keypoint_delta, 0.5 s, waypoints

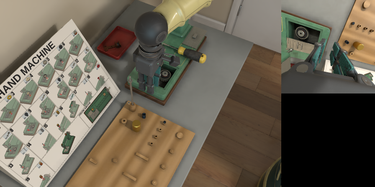R 21 747 558, -1 100 -1, -49 -1 -87, 24. Base. Camera 840, -1 82 57, 100 1 0

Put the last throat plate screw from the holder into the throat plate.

R529523411502500505497500496 B500500500
